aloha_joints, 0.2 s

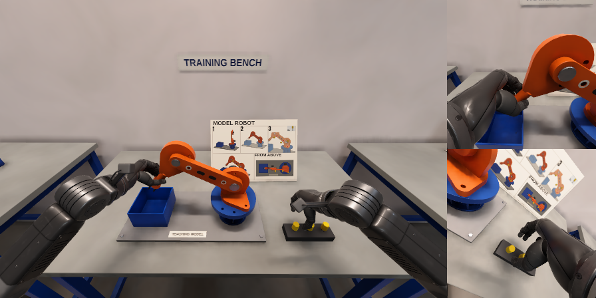R joints 36 51 -28 128 42 -92 44, 441 -248 903, 0 1 -100, 100 4 0, 49, tips 15 14 124, 24 79 125, 6 79 125, -10 40 66, -22 39 60. L joints 32 47 -18 124 37 -64 70, 526 203 993, 40 -55 -74, -91 -31 -26, 15, tips 16 -34 124, 21 -62 125, 5 -66 125, -12 -72 122, -29 -61 109. Torso joints 258. Base. Head 0 29. Camera 119 -2 1368, 84 0 -54, 0 -100 0
[0.554, 0.818, -0.310, 2.171, 0.638, -1.119, 1.214, 0.15, 0.016, -0.034, 0.124, 0.021, -0.062, 0.125, 0.005, -0.066, 0.125, -0.012, -0.072, 0.122, -0.029, -0.061, 0.109, 0.635, 0.898, -0.482, 2.238, 0.732, -1.597, 0.764, 0.52, 0.015, 0.014, 0.124, 0.024, 0.079, 0.125, 0.006, 0.079, 0.125, -0.010, 0.040, 0.066, -0.022, 0.039, 0.060, 0.258, 0.000, 0.000, 0.000, -0.002, 0.498]

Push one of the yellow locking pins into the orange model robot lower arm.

[0.552, 0.821, -0.304, 2.167, 0.649, -1.118, 1.216, 0.00, 0.019, -0.066, 0.108, 0.020, -0.044, 0.119, 0.005, -0.058, 0.122, -0.012, -0.067, 0.121, -0.024, -0.061, 0.109, 0.640, 0.875, -0.505, 2.233, 0.685, -1.623, 0.799, 0.52, 0.015, 0.014, 0.125, 0.024, 0.079, 0.125, 0.006, 0.079, 0.125, -0.010, 0.040, 0.066, -0.021, 0.039, 0.060, 0.258, 0.000, 0.000, 0.000, -0.001, 0.499]
